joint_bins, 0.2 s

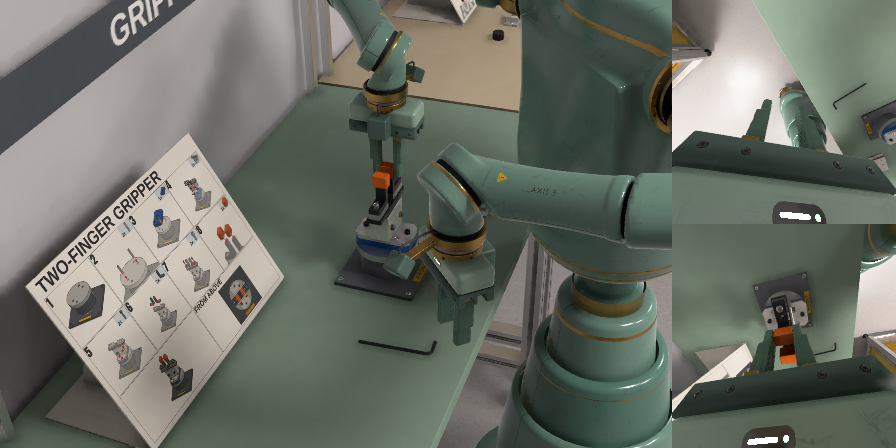R joints 98 43 -98 128 -123 101 7, 348 -151 1046, 0 0 -100, -74 68 0, 24. L joints 113 58 -109 110 129 -100 81, 440 290 1094, 1 0 -100, 1 -100 0, 34. Torso joints 396. Base. Camera 855 1140 1923, -25 -78 -58, -94 34 -6

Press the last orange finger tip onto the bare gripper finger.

128 128 128 128 128 128 128 89 128 128 128 128 128 128 128 80 128 128 128 128
